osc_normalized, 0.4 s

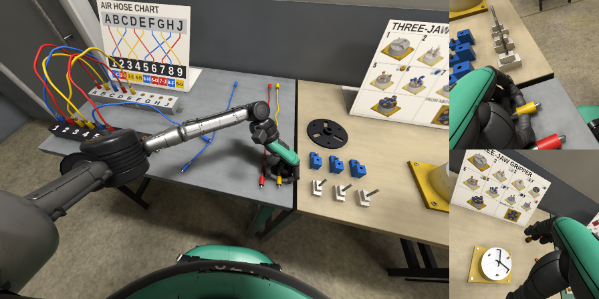R 297 -500 422, 1 0 -100, 86 -51 1, 96, tips 15 -12 123, 21 106 124, 4 106 125, -13 107 122, -28 104 102. L 353 -131 -2, -45 6 -89, 15 99 -1, 1, tips 17 -35 106, 19 -57 108, 7 -45 63, -10 -42 56, -22 -41 51. Base. Head 5 48. Camera 127 7 473, 57 6 -82, 8 -100 -1

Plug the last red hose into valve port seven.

[0.000, 0.000, 0.000, 0.000, 0.000, 0.000, -1.00, 0.000, 0.000, 0.000, 0.000, 0.000, 0.000, 0.000, 0.000, 0.000, 0.000, 0.000, 0.000, 0.000, 0.000, 0.000, 0.000, 0.000, 0.000, 0.000, 0.000, 0.000, 0.92, -0.021, 0.146, 0.086, -0.032, -0.145, 0.102, 0.000, 0.000, 0.000, -0.001, 0.016, 0.005, 0.000, 0.000, 0.000, 0.000, 0.000, 0.000, 0.000, 0.000]
